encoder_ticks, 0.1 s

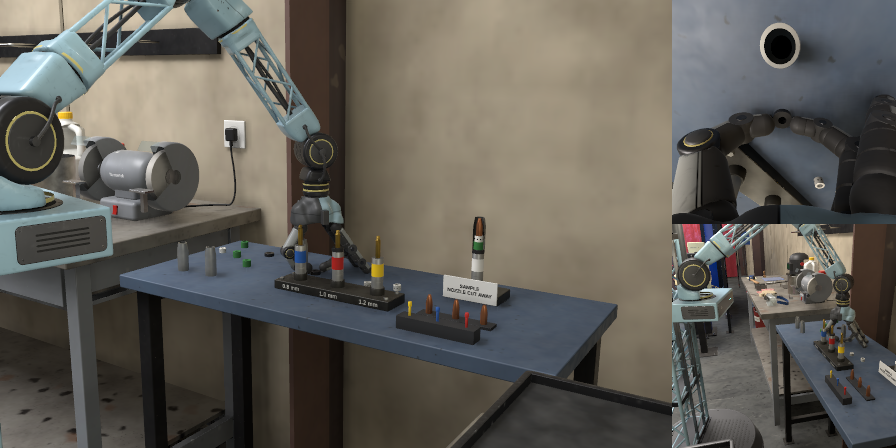R joints -17 49 -23 103 31 34 -2, 724 2 10, 1 0 -100, 92 -39 1, 17, tips 0 -23 158, 30 112 168, 0 17 160, -30 112 168. Torso joints 559. Camera -339 -1160 449, 68 70 -20, 72 -69 0
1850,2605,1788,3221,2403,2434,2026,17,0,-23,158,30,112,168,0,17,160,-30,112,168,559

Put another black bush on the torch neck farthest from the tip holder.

1845,2589,1780,3226,2396,2446,2031,2,0,-19,156,30,110,169,0,12,158,-30,110,169,559
